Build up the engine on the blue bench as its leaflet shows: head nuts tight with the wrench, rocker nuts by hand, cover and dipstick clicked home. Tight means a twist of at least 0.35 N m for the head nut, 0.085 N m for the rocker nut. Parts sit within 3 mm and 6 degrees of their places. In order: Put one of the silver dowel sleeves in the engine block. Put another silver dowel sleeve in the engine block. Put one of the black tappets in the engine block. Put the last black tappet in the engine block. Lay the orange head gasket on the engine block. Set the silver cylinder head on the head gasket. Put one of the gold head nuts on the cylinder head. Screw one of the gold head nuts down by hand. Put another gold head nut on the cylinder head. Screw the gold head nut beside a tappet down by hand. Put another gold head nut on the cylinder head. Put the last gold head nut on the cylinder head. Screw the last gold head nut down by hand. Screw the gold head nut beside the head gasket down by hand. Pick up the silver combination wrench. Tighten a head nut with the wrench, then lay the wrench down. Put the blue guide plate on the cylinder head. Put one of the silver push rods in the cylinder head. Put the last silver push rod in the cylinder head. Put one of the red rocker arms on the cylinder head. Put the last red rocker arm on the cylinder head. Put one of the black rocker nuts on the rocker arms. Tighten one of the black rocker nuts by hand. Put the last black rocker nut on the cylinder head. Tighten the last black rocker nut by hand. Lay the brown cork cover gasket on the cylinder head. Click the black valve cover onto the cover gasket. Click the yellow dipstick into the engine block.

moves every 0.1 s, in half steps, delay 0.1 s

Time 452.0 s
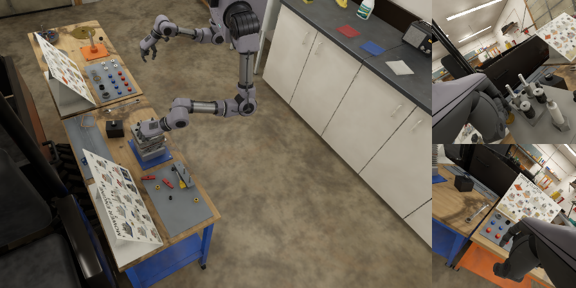C552 R425777615501600500411501454019t515522624i523571625m505543574r489540566l473537560e523745641 L441774465465594504592534519000t521456580i521451625m505456574r489460566l473463560e556742497

L511500512
L512500510i500499500
L510496508
L505490505i500499500
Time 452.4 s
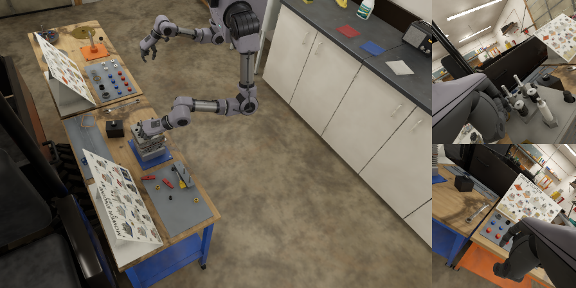C552 R425777615501600500411501454019t515522624i523571625m505543574r489540566l473537560e523745641 L443774468465594504592534519000t521456580i520452625m505456574r489460566l473463560e558742499

L503482497
L504480489i500498501
L506484480i500498501
L509492474i500499500
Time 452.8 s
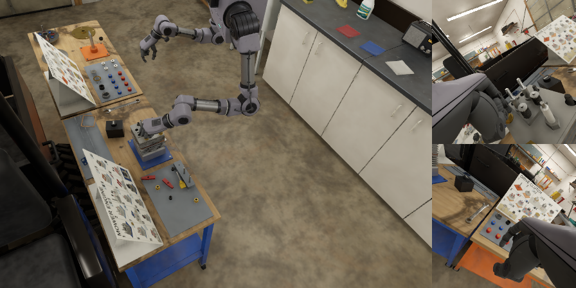C552 R425777615501600500411501454019t515522624i523571625m505543574r489540566l473537560e523745641 L444771467465594504592534519000t521456580i520453625m505456574r489460566l473463560e559742497

L512504471
L513514477i500501500
L510518488i500502500
L503518497
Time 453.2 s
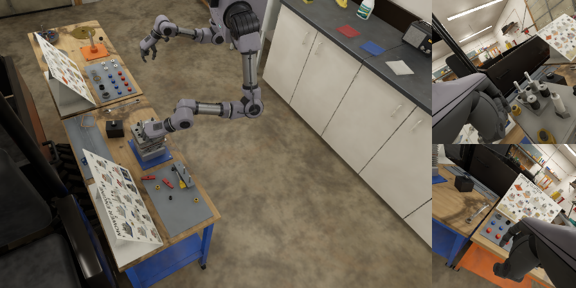C552 R425777615501600500411501454019t515522624i523571625m505543574r489540566l473537560e523745641 L447772461465594504592534519000t521456580i520452625m505456574r489460566l473463560e562739491

L497514503i500501500
L491508504i500498501
L486502503i500497501
L482500502i500495502
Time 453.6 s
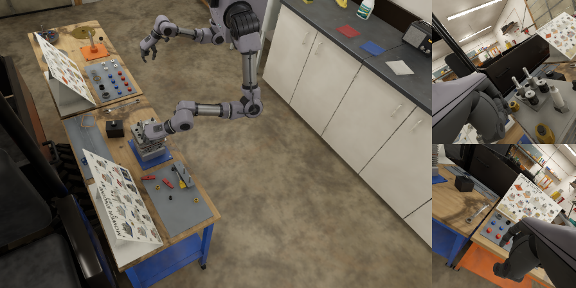C552 R426777614501600500411501454019t515522624i523571625m505543574r489540566l473537560e523745641 L446774461465594504592534519000t521456580i520457623m505456574r489460566l473463560e562739492

L480498504i500495502
L479498509
L483500514i501494502
L486500519i501493503
